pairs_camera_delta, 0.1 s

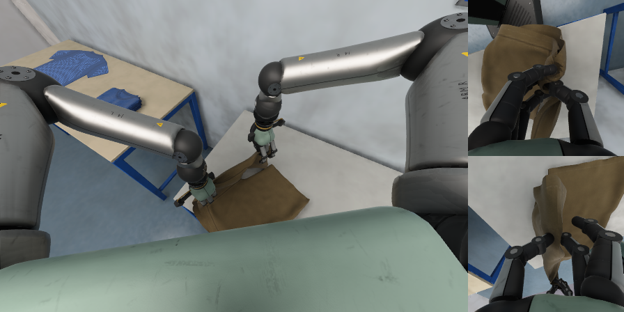R 100 -27 646, 1 52 85, 56 71 -44, 0, tips 0 4 137, 23 49 147, 0 17 150, -23 49 147. L -109 154 608, 1 53 85, -65 -65 40, 0, tips 0 3 143, 23 7 140, 0 -13 149, -23 9 142. Base. Head -8 58. Camera 1565, 0 -53 -85

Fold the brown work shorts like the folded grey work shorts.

R: position x=+0 y=+0 z=+0 thumb thumb_x=+0 thumb_y=+14 thumb_z=-10 index index_x=+0 index_y=+1 index_z=+0 middle middle_x=+0 middle_y=-29 middle_z=-13 ring ring_x=+0 ring_y=+0 ring_z=+0 | L: position x=+0 y=+0 z=+0 grip=+1 thumb thumb_x=+0 thumb_y=-23 thumb_z=-16 index index_x=+0 index_y=+2 index_z=-1 middle middle_x=+0 middle_y=+24 middle_z=-10 ring ring_x=+0 ring_y=+6 ring_z=-4 | base forward=+0 left=+0 turn_left=+0.0
